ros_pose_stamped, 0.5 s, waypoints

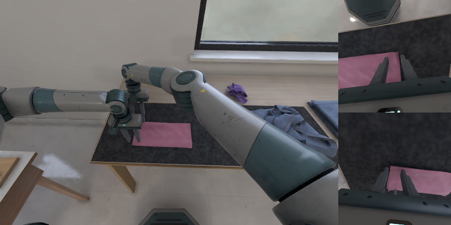R 605 166 40, -33 -3 -94, -2 -100 3, 38. L 489 176 34, 0 -5 -100, 3 100 -5, 38. Base. Head 0 49. Camera 135 3 643, 66 0 -76, 0 -100 0
right_pose: {position: {x: 0.6055, y: 0.1664, z: 0.0400}, orientation: {x: 0.985, y: -0.012, z: -0.169, w: 0.015}}
right_gripper: {position: 0.0380}
left_pose: {position: {x: 0.4895, y: 0.1755, z: 0.0336}, orientation: {x: -0.016, y: -1.000, z: 0.023, w: 0.002}}
left_gripper: {position: 0.0380}
base: {forward: 0.0000, left: 0.0000, turn_left: 0.000}
head: {pan: 0.000, tilt: 0.851}

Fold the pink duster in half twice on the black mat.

right_pose: {position: {x: 0.6027, y: 0.1649, z: 0.0156}, orientation: {x: 0.986, y: -0.013, z: -0.166, w: 0.016}}
left_pose: {position: {x: 0.4914, y: 0.1756, z: 0.0126}, orientation: {x: -0.016, y: -1.000, z: 0.023, w: 0.002}}
